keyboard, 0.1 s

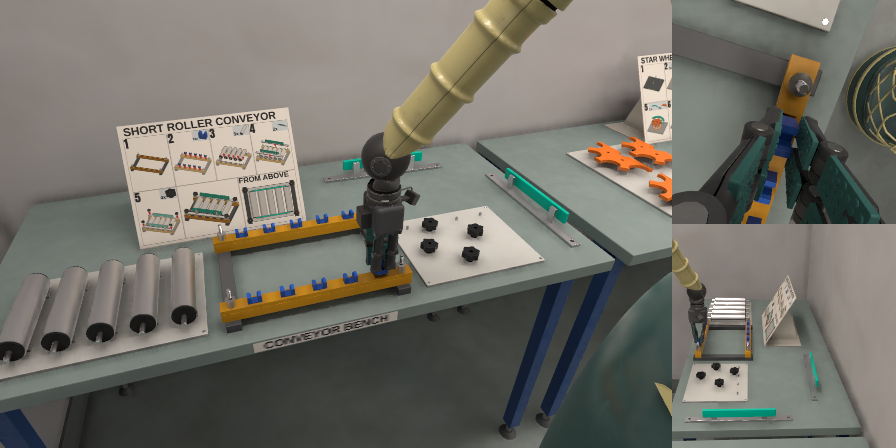R 82 577 716, 0 100 0, 28 0 -96, 15. Base. Camera 659, -1 56 83, 100 2 0

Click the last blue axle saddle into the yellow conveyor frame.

> f2 x15
